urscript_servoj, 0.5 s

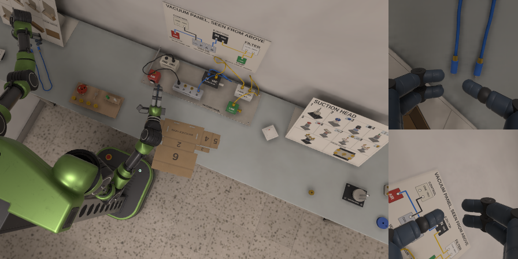R joints 20 -17 135 52 -51 -35, 535 -247 324, 84 16 51, -46 -29 84, 22, tips 0 -20 129, 12 19 130, -12 19 130. L joints 32 43 54 -39 -102 -81, 578 606 44, 5 3 -100, -72 69 -2, 23, tips 0 20 130, 12 -20 131, -12 -19 131. Torso joints 639. Base. Camera 168 -568 1438, 21 8 -97, 39 -92 0
servoj([0.3473, -0.3034, 2.3502, 0.8992, -0.8940, -0.6043]) # right
rq_move(210) # right
set_thumb([0.000, -0.020, 0.129]) # right
set_index([0.012, 0.019, 0.130]) # right
set_middle([-0.012, 0.019, 0.130]) # right
servoj([0.5517, 0.7488, 0.9446, -0.6821, -1.7787, -1.4139]) # left
rq_move(209) # left
set_thumb([0.000, 0.020, 0.130]) # left
set_index([0.012, -0.020, 0.131]) # left
set_middle([-0.012, -0.019, 0.131]) # left
set_torso([0.639])
set_base([0.000, 0.000, 0.0000])

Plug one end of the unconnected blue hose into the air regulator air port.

servoj([0.3469, -0.3035, 2.3500, 0.8994, -0.8931, -0.6044]) # right
set_thumb([0.000, -0.021, 0.129]) # right
set_index([0.012, 0.019, 0.131]) # right
servoj([0.5474, 0.7695, 0.9008, -0.6963, -1.7682, -1.4049]) # left
set_thumb([0.000, 0.021, 0.130]) # left
set_middle([-0.012, -0.020, 0.130]) # left
set_base([0.000, 0.000, -0.0001])
